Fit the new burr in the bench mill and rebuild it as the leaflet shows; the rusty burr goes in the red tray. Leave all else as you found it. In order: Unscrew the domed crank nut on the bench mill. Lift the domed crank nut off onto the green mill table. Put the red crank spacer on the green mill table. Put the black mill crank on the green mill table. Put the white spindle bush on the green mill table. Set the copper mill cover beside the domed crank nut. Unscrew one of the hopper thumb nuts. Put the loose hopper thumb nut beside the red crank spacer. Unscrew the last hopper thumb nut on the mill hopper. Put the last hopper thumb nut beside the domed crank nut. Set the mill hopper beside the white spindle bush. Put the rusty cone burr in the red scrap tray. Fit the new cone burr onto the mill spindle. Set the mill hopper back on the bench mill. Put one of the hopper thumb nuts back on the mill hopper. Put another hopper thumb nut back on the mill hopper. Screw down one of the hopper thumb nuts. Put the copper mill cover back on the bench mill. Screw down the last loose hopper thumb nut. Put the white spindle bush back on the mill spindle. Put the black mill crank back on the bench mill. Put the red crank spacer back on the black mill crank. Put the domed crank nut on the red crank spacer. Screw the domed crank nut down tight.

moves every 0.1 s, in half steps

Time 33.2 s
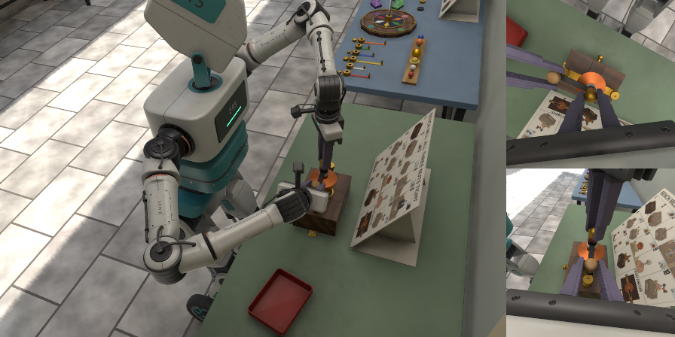C545 R530725453532557576592500461029e439692374 L537721471500600501469499595027e533641545

L500500500498382500500e474468496
L500500500500392500515
L500500500500432500508
hold
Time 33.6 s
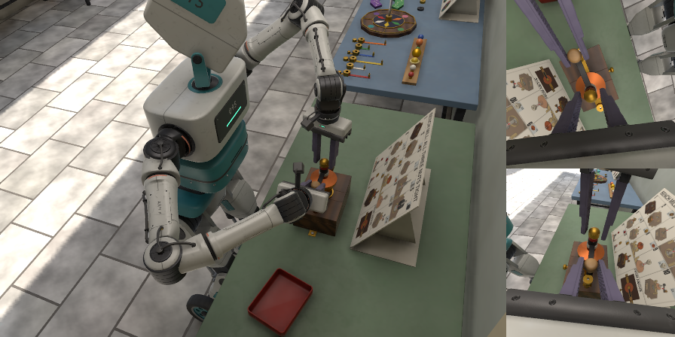C545 R530725453532557576592500461029e439692374 L537721471500600500418500558042e529636543

hold
hold
hold
L500500500500508500500
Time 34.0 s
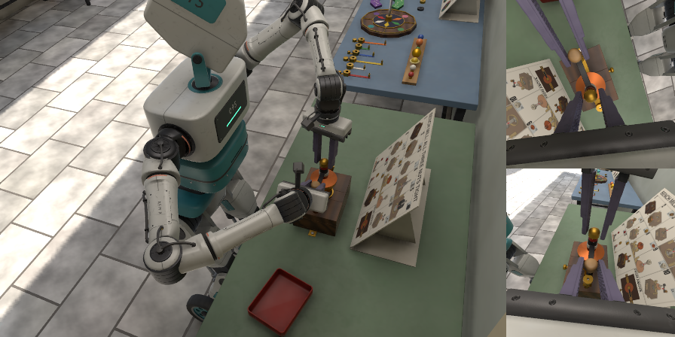C545 R530725453532557576592500461029e439692374 L537721471500600500419500559035e529636544

L500500500500550500500e508510502
L500500500500594500500
L500500500500614500500
L500500500500616500500e523528507
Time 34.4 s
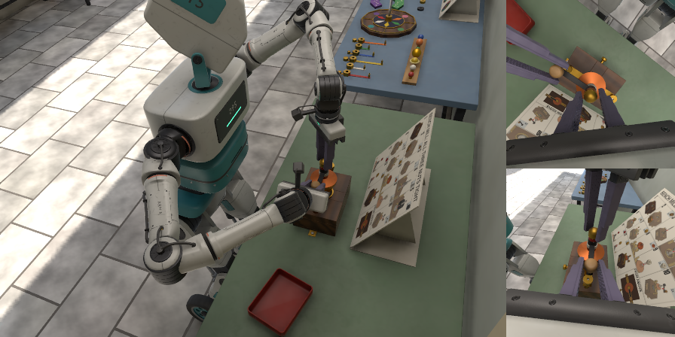C545 R530725453532557576592500461029e439692374 L537721471500600500475500597035e533640545

L500500500500618500500
L500500500500618500500e519528505
L502502500500618500500
L500500500500618500500e516526502
